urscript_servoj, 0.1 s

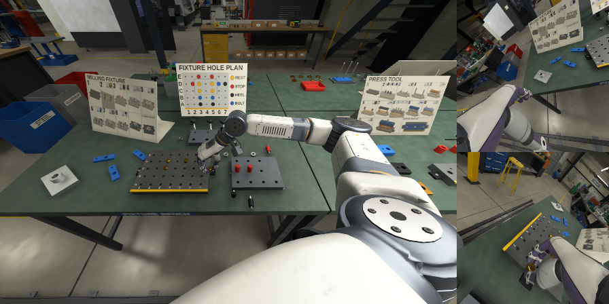R joints 66 56 -74 111 90 -56 -23, 485 -146 929, -1 0 -100, 31 95 0, 12, tips 15 33 124, 24 60 125, 6 60 126, -10 43 56, -22 41 51. L joints -9 75 46 119 80 -94 18, 412 464 1136, 0 0 -100, -100 0 0, 96, tips 15 12 123, 21 -106 124, 4 -106 125, -13 -107 122, -28 -104 102. Torso joints 705. Base. Head -28 47. Camera 121 -38 1417, 61 -32 -73, -47 -88 0
servoj([1.1476, 0.9719, -1.2936, 1.9350, 1.5658, -0.9791, -0.3970]) # right
rq_move(224) # right
set_thumb([0.015, 0.033, 0.124]) # right
set_index([0.024, 0.060, 0.125]) # right
set_middle([0.006, 0.060, 0.126]) # right
set_ring([-0.010, 0.043, 0.056]) # right
set_little([-0.022, 0.041, 0.051]) # right
servoj([-0.1518, 1.3022, 0.7974, 2.0779, 1.3979, -1.6465, 0.3065]) # left
rq_move(0) # left
set_thumb([0.015, 0.012, 0.123]) # left
set_index([0.021, -0.106, 0.124]) # left
set_middle([0.004, -0.106, 0.125]) # left
set_ring([-0.013, -0.107, 0.122]) # left
set_little([-0.028, -0.104, 0.102]) # left
set_torso([0.705])
set_base([0.000, 0.000, 0.0000])
set_head([-0.4850, 0.8126])

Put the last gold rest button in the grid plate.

servoj([1.2018, 0.8047, -1.3185, 1.7867, 1.5418, -0.9945, -0.3715]) # right
rq_move(254) # right
set_thumb([0.016, 0.047, 0.120]) # right
set_index([0.023, 0.054, 0.123]) # right
set_middle([0.006, 0.051, 0.122]) # right
set_little([-0.021, 0.041, 0.052]) # right
servoj([-0.1507, 1.3015, 0.7991, 2.0772, 1.3993, -1.6474, 0.3062]) # left
set_base([0.000, 0.000, -0.0003])
